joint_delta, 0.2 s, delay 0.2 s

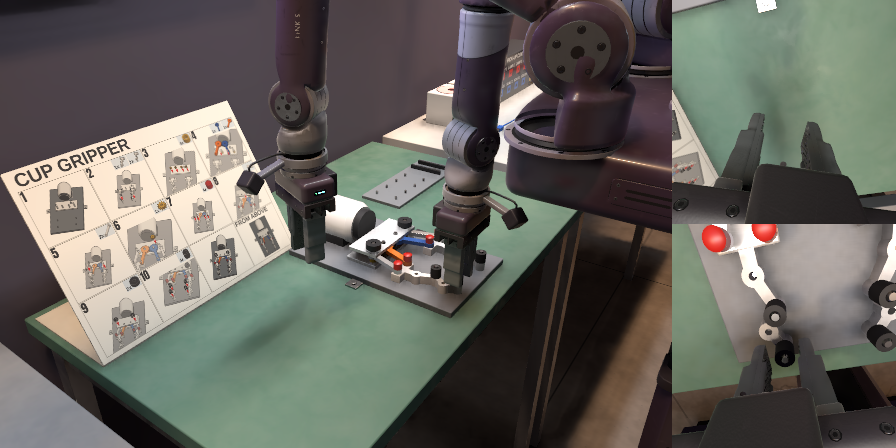R joints -63 49 31 98 -1 2 64, 212 108 50, 0 1 -100, 0 -100 -1, 28. L joints 17 51 -1 125 -1 6 -129, 374 289 131, 0 0 -100, -92 39 0, 37. Torso joints 919. Base. Camera -127 858 571, 54 -69 -47, -79 -61 -2

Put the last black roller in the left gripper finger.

R548423491556516531436513 L500501500499500501501500 B500500500
